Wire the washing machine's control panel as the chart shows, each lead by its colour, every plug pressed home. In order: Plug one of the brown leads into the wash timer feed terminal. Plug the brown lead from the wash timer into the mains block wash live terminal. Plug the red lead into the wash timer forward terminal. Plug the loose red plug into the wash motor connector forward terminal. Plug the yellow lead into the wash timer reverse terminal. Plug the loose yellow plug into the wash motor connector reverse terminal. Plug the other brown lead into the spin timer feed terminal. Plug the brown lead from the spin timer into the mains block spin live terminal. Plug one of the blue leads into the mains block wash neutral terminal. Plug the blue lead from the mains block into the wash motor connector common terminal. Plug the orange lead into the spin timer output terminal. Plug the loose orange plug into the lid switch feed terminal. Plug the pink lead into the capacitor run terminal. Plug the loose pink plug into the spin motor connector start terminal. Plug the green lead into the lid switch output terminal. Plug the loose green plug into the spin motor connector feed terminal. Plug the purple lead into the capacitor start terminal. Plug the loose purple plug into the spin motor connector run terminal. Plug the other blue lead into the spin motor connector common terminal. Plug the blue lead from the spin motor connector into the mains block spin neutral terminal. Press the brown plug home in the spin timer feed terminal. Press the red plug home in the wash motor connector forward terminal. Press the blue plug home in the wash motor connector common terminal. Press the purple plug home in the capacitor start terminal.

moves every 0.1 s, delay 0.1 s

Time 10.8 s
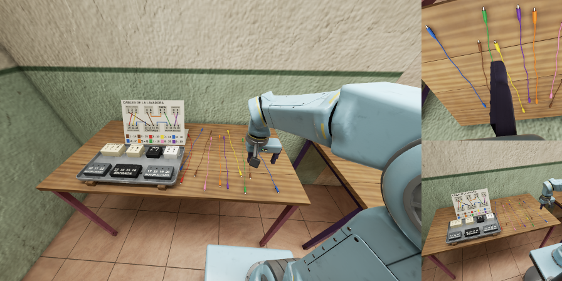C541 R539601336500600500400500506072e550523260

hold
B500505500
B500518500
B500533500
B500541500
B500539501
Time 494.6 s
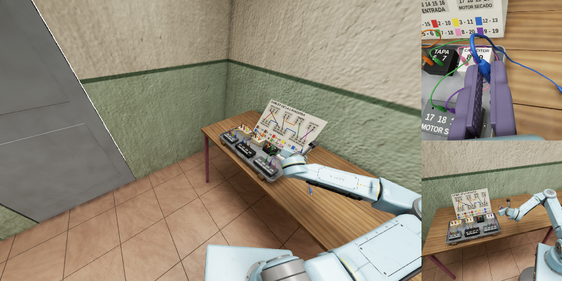C541 R614631376562534571575500434009e645603289

R476519528500497500500e488517535
R478519527500497500500e488518532
R479519526500497500500e488518529
R479518525500497500500
R479518524500497500500
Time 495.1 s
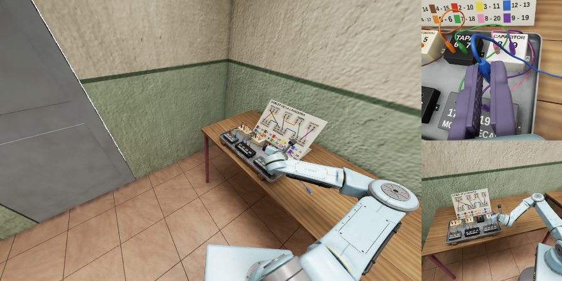C541 R602641391558535574579500438009e639611307

R481516522500497500500
R482515520
R481516519500498500500e486516521
R481517518500498500500
R487520513
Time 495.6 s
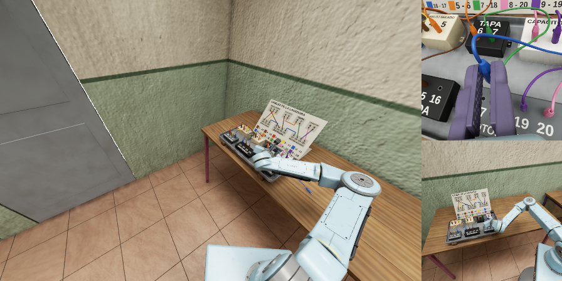C541 R591650403555535576581500442009e631619320

R493522508
R497521504
R498518503
R499516501
R500514499
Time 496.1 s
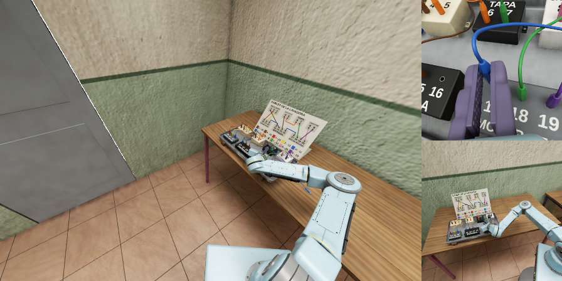C541 R587661408554535577582500442009e627626325

R500510499
R500507500
R500504500
hold
hold
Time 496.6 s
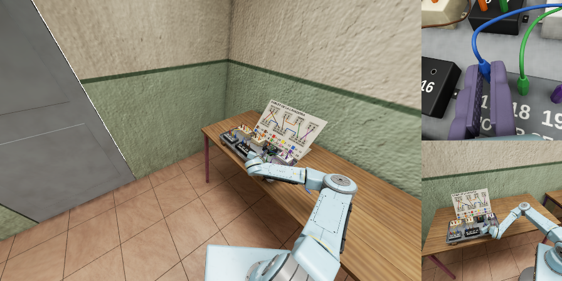C541 R587666407554535577582500442009e627629326

hold
hold
hold
hold
hold
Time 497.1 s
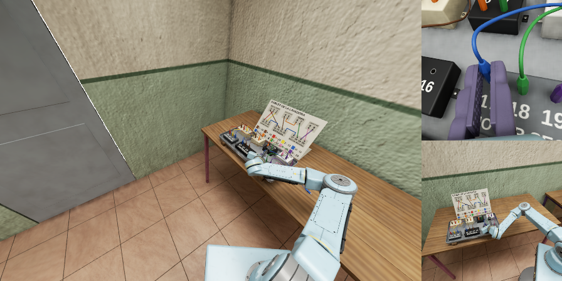C541 R587666407554535577582500442009e627629326

hold
hold
hold
hold
hold
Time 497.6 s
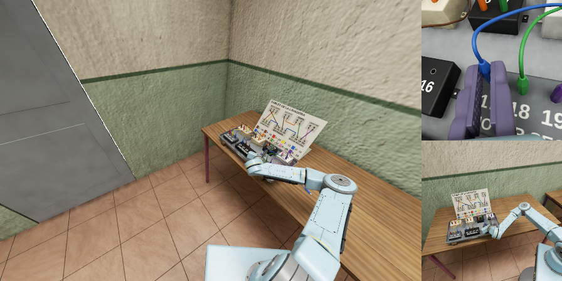C541 R587666407554535577582500442009e627629326

hold
hold
hold
hold
hold
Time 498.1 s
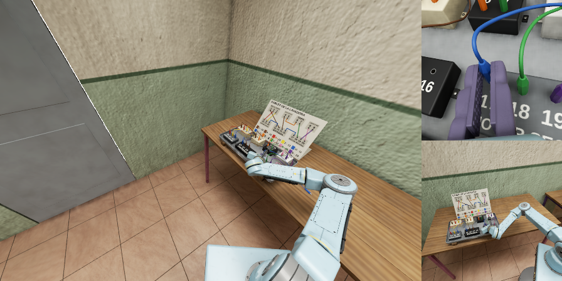C541 R587666407554535577582500442009e627629326

hold
hold
hold
hold
hold
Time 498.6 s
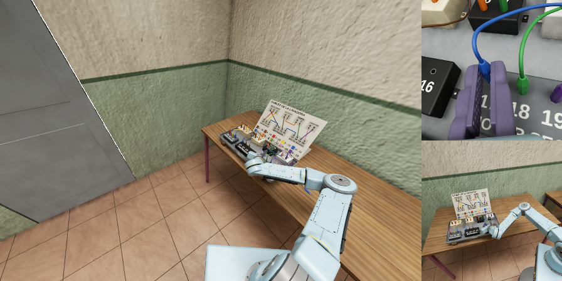C541 R587666407554535577582500442009e627629326

hold
hold
hold
hold
hold
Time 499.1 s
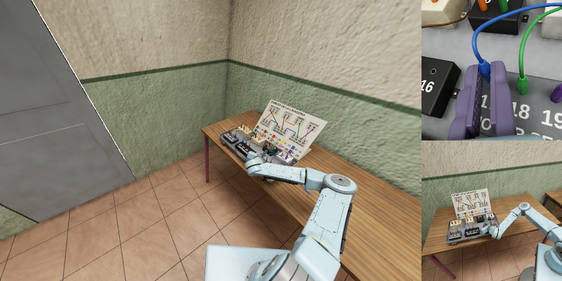C541 R587666407554535577582500442009e627629326

hold
hold
hold
hold
hold
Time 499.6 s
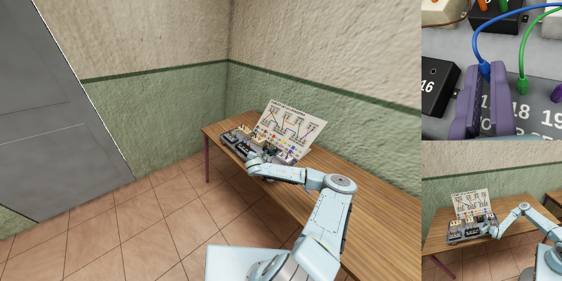C541 R587666407554535577582500442009e627629326

hold
hold
hold
hold
hold
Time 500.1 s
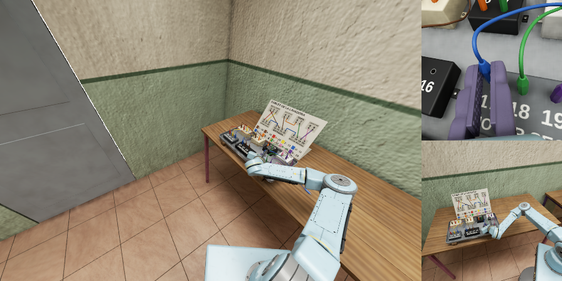C541 R587666407554535577582500442009e627629326

hold
hold
hold
R500503501
R500505501
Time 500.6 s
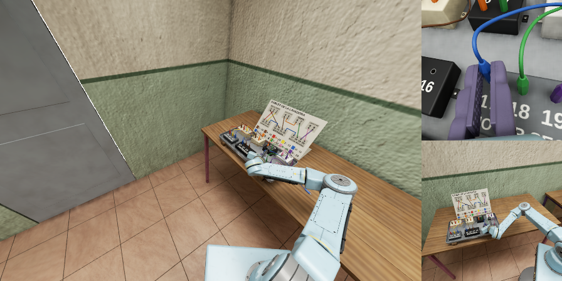C541 R587666407554535577582500442009e627629326

R500506501
R500506500
R499506500
R499506501
hold
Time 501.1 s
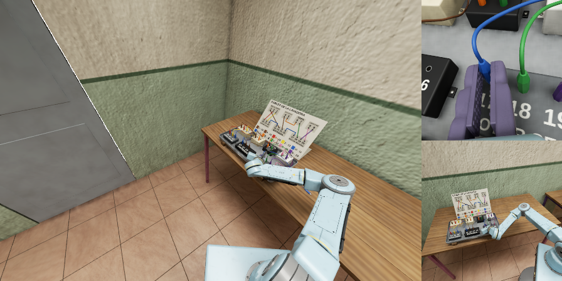C541 R587669408554535577582500442009e626631326

hold
hold
hold
hold
R499503501
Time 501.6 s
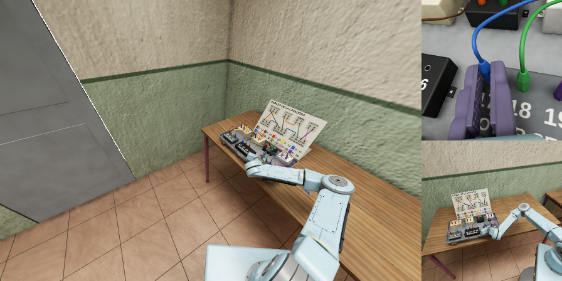C541 R587669408554534577582500442009e626632326

hold
R499505501
R500507501
R500508501
R500509501
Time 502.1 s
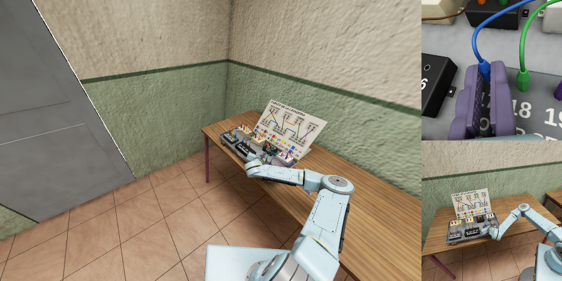C541 R587670408554534577582500442009e626632326

R499509501
R499509501e500508499
hold
hold
hold
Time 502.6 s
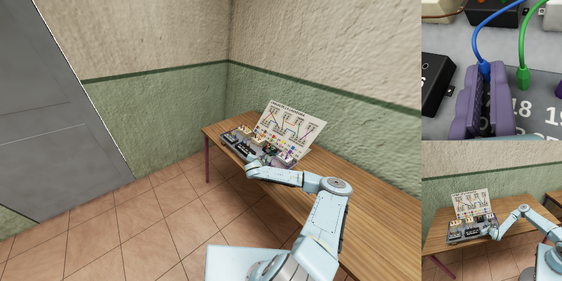C540 R587671408555533577582500442009e626635326

hold
hold
hold
hold
R499507501
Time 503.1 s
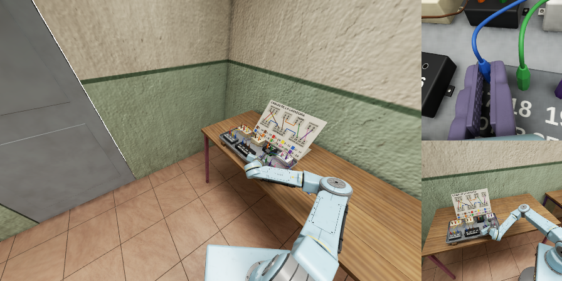C540 R587671408555533577582500442009e626635326

R499504501
R499502501
R499499501
hold
hold
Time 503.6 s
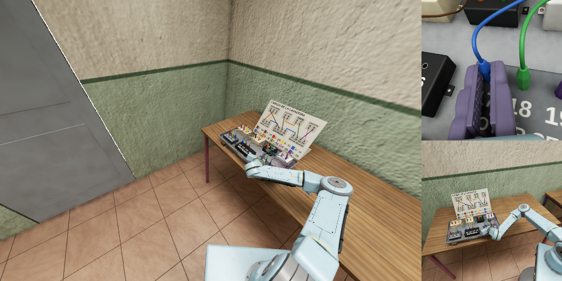C541 R587671408554535576582499442009e626634326

R499500500500500501514
R499501500501500501507
hold
R500501499500499500500
R498500496
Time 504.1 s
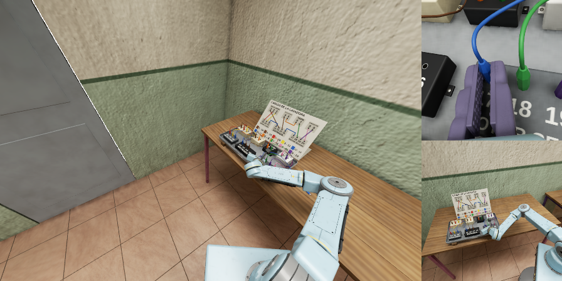C541 R587671408554535577581500442009e626634326

R496498493
R493494489
R491489485
R488484483
R488483484
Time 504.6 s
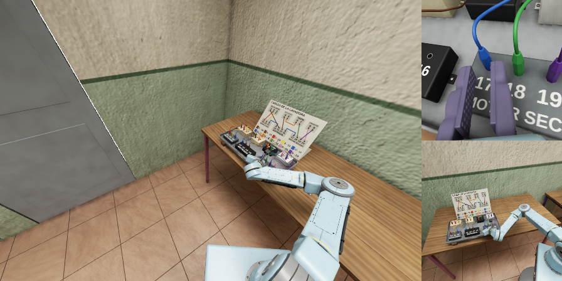C541 R584669403554535577582500443016e627634325

R492489490
R497496496
hold
hold
R501497498497498501504
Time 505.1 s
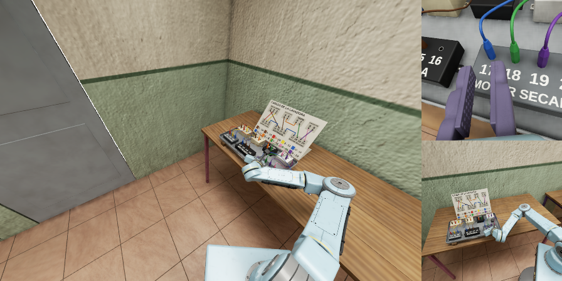C541 R581664398554535577582500443016e627634325

R503493495493496503500e511488490
R505489490490493506500
R505487487487491507500
R506484485486490508500
R506486485486490508500
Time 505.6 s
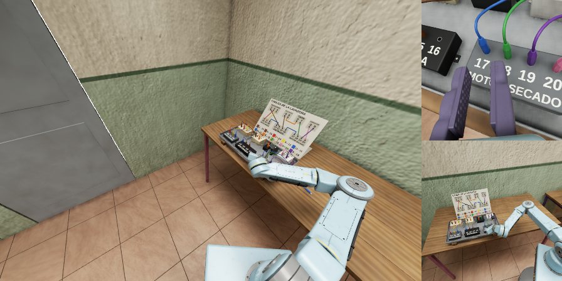C541 R583657394543549576587498451020e633623318

R507486485486490508500e517485472
R508488486485489507500e515489473
R514495488485489505500e513494474
R520502490485490503500e512498476
R522504491484490502500e510499480
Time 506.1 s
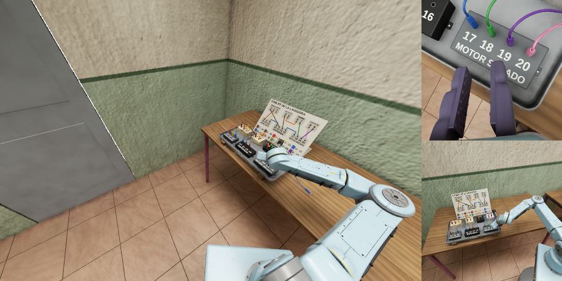C541 R587651386522573565595499470020e641615304

R522505491484489502500e508499482
R522505491484489502500e506498485
R521504491484490501500e504496490
R522504490484490501500e503495492
R522505490484489502500e502496493
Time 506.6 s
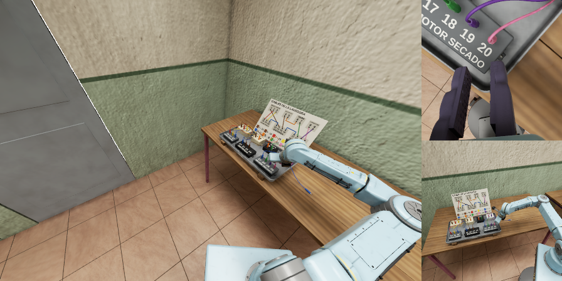C541 R599654381508590544599496490020e645614295

R523505490484489502500e501495496
R522505490484490501500e500494499
R523505490485490501500e499493501
R524507490485489500500e498494503
R529510490484489498500e497496505
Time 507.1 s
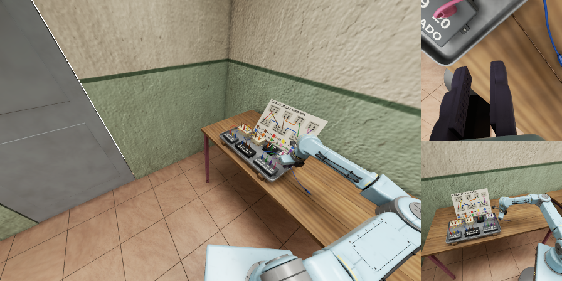C541 R611657376499599517599499511020e646612293

R532515492485489496500e497500507
R533518492486489496500e497502509
R534518492485489496500e496503510
R535519492485489495500e495506513
R534519494486489495500e495507512
